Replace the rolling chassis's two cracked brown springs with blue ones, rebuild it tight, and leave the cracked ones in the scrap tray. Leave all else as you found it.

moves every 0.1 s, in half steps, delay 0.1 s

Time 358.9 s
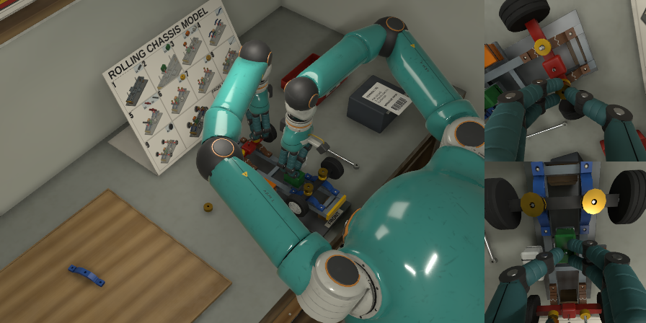C548 R526803520499600500438500422004t500489645i512510647m488511646e581748572 L503800548500600500452500588003t500508642i512489645m488486646e485748476

L498508502500388500500
L498508502500388500500
Rm500500501 L498508502500388500500
Rt500495503 L498508502500388500500
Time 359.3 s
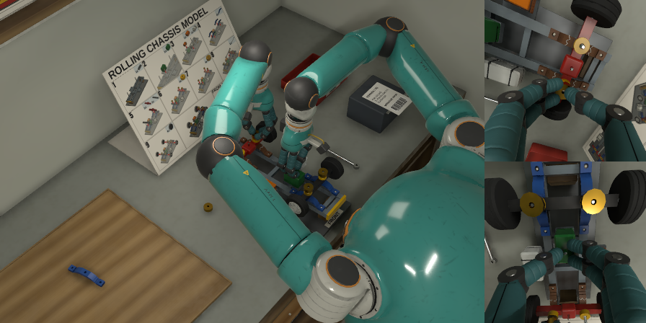C548 R526803520499600500438500422004t500489645i512510646m488510646e581748572 L503800547500600500403500523003t500508642i512489645m488486646e484746475

L498508502500388498500
Ri500505503 L498508502500388498500e502486498
L498508502500392500500
L498508502498410500500
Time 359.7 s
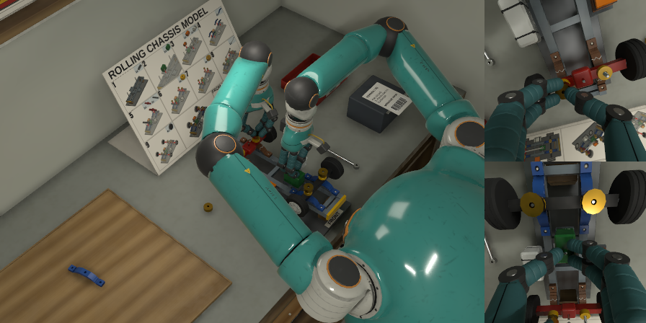C548 R526803520499600500438499421004t500489645i512510647m488510647e581748572 L503800547500600500418501443003t500508642i512490645m488486646e485743475

L498508502500436500500e504488500
L496506502500464500500e504486498
L496504502e502494500
hold
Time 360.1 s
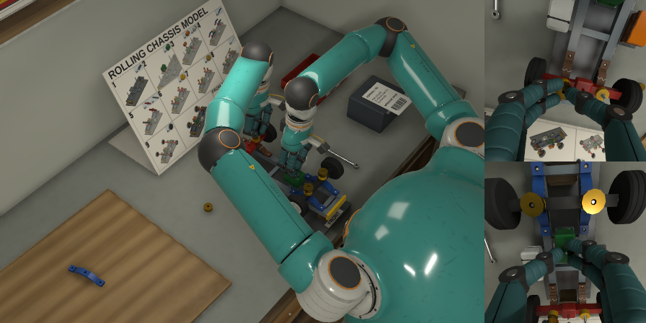C548 R526803520499600500438499421004t500489645i512510647m488510647e581748572 L504800547500600501455500411003t500508642i512490645m488487646e486740474

hold
Ri500506502
hold
Rt500495502 Lm500522489
L496502500t500487492i500510495m500515493
Lt500503499i500497499m500501498
Rm500501500 L496498502500504500500t500514503i500488502m500491501
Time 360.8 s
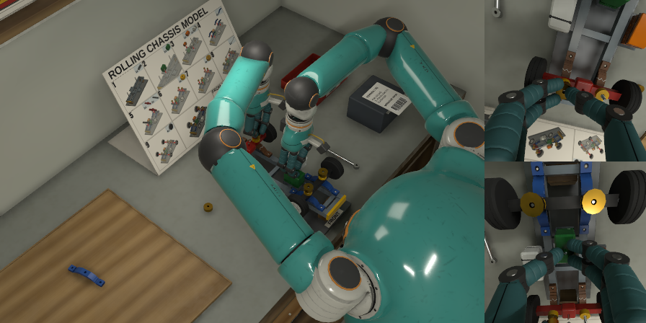C548 R526803520499600500438499421004t500489645i512510647m488510647e581748572 L504800547500600500456500410003t500508642i512490645m488487646e486740474

L496492500500512500500t500517503i500486502m500489501
L498494500500532500500i500488502
L498496502498552500500t500506501i500495501m500495500
L498500502498580500500m500499500
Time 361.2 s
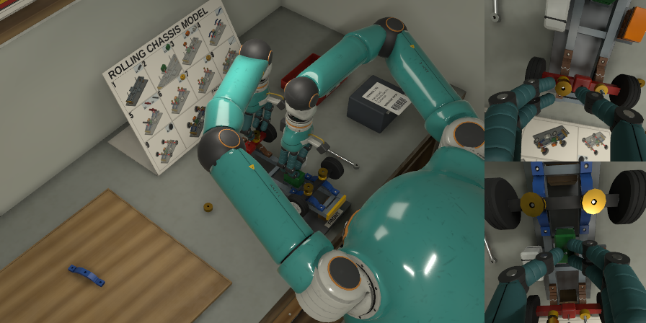C548 R526803520499600500438499421004t500489645i512510646m488510646e581748572 L503798547500600501446501416028t500523645i512478646m488478646e486740474

L498502504500604500500t500499500
Rt500495503 L496504504500614500500t500499500i500501500
L498502502500616500500
L498502502500616500500
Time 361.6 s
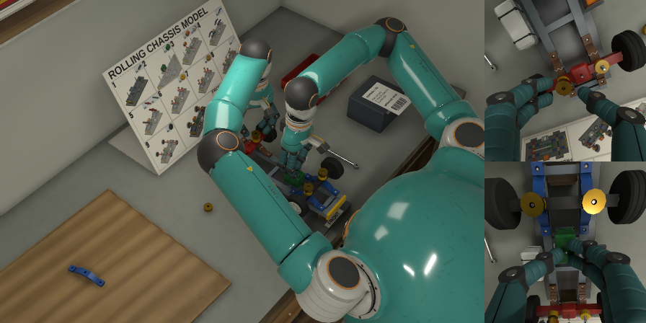C548 R526803520499600500438500421004t500489645i512510646m488510646e581748572 L503798547500600500404500471030t500524645i512477647m488477646e485742475

Rt500495503i500505503 L498500504500618500500
L498500504498616500500
Rm500500501 L500502504498616500500
Rm500499500 L500504506500616500500
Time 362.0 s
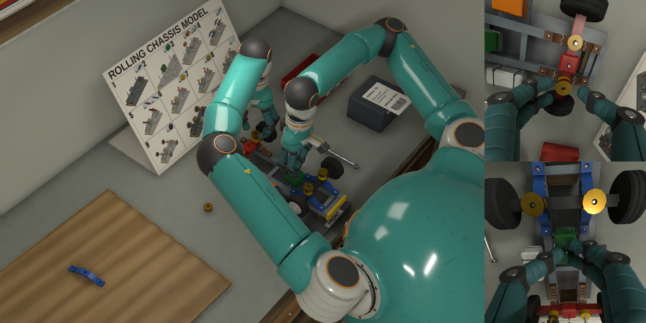C548 R527803520499600500438500422004t500489645i512511647m488511647e581748572 L503798548500600500416500555030t500524645i512477647m488477646e485745476

L500502504500616500500
L500502502500616500500
L502502502500616500500
L502502502500616500500
